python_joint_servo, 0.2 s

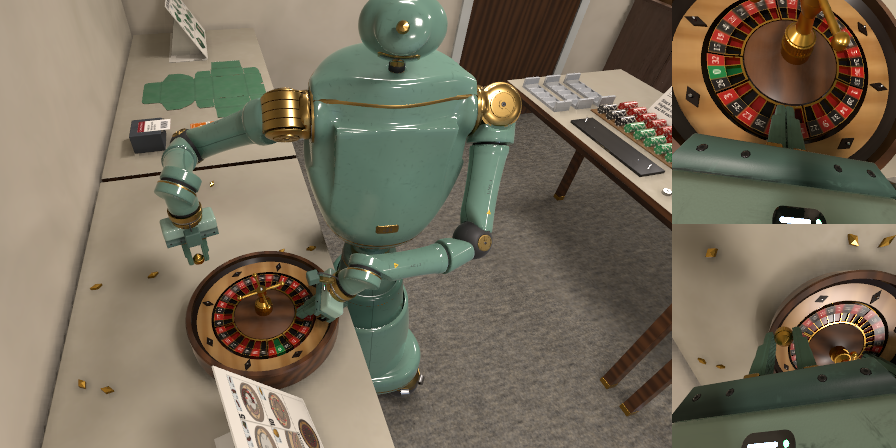R joints -40 50 51 136 124 -141 -132, 207 -464 1006, 0 -1 -100, -32 95 0, 25. L joints 42 -6 -74 83 71 -70 -7, 306 -229 893, -10 -66 -75, -99 15 -1, 0. Torso joints 394. Base. Camera 913 -245 1754, -72 11 -68, 12 99 3
right.servo_j([-0.697, 0.866, 0.899, 2.378, 2.162, -2.455, -2.306])
right.gripper.move(0.025)
left.servo_j([0.728, -0.096, -1.294, 1.443, 1.231, -1.220, -0.120])
left.gripper.move(0.000)
torso.move(0.394)
base.move(0.000, 0.000, 0.000)

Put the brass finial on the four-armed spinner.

right.servo_j([-0.626, 0.920, 0.821, 2.371, 2.169, -2.446, -2.399])
right.gripper.move(0.000)
left.servo_j([0.728, -0.096, -1.294, 1.444, 1.231, -1.221, -0.120])
